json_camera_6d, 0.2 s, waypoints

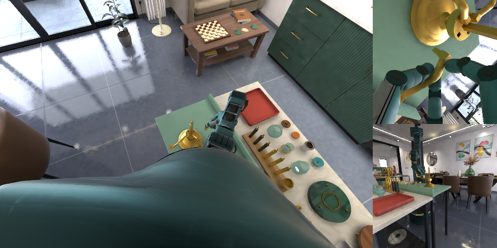R 136 4 885, -55 25 80, -64 -74 -20, 13, tips 0 -10 155, 22 12 152, -7 4 153. Base. Camera 1700, 0 -46 -89
{"arm": {"position": [0.136, 0.004, 0.885], "rotation": [-0.543, 0.621, -0.565, -0.638, -0.743, -0.203], "gripper": 0.013, "thumb": [0.000, -0.010, 0.155], "index": [0.022, 0.012, 0.152], "middle": [-0.007, 0.004, 0.153]}, "base": [0.000, 0.000, 0.000]}

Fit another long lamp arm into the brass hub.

{"arm": {"position": [0.124, -0.003, 0.887], "rotation": [-0.494, 0.652, -0.575, -0.676, -0.704, -0.217], "gripper": 0.000, "thumb": [0.000, -0.007, 0.153], "index": [0.020, 0.012, 0.152], "middle": [-0.005, 0.003, 0.151]}, "base": [0.000, 0.000, 0.000]}
